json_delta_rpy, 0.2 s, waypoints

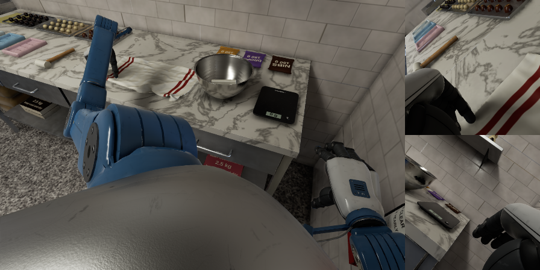R 525 245 58, 33 46 -82, 47 67 57, 136, tips 21 -15 175, 30 149 177, 6 149 178, -18 150 173, -40 147 146. L 11 1151 22, 0 0 -100, 55 -84 0, 33, tips 22 -29 176, 21 -104 178, 9 -62 106, -14 -57 94, -31 -55 85. Camera 83 79 594, 26 62 -74, 92 -38 0

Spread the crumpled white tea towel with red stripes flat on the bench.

{"right": {"position": {"x": -0.3, "y": 0.0, "z": 0.1}, "rotation": {"roll": 0.0, "pitch": 0.5, "yaw": -0.6}, "thumb": {"thumb_x": -0.1, "thumb_y": 0.1, "thumb_z": 0.0}, "index": {"index_x": 0.1, "index_y": -0.1, "index_z": 0.0}, "middle": {"middle_x": -0.1, "middle_y": -0.1, "middle_z": 0.0}, "ring": {"ring_x": -0.1, "ring_y": -0.1, "ring_z": 0.0}, "little": {"little_x": 0.0, "little_y": -0.1, "little_z": 0.0}}, "left": {"position": {"x": 2.0, "y": 2.6, "z": -2.7}, "rotation": {"roll": 0.0, "pitch": 0.0, "yaw": 0.1}, "grip": 0.25, "thumb": {"thumb_x": 0.0, "thumb_y": -0.1, "thumb_z": 0.0}, "index": {"index_x": -0.1, "index_y": 0.3, "index_z": 0.0}, "middle": {"middle_x": 0.2, "middle_y": 0.3, "middle_z": -1.3}, "ring": {"ring_x": -0.1, "ring_y": 0.0, "ring_z": 0.1}, "little": {"little_x": 0.4, "little_y": 0.3, "little_z": -0.6}}}
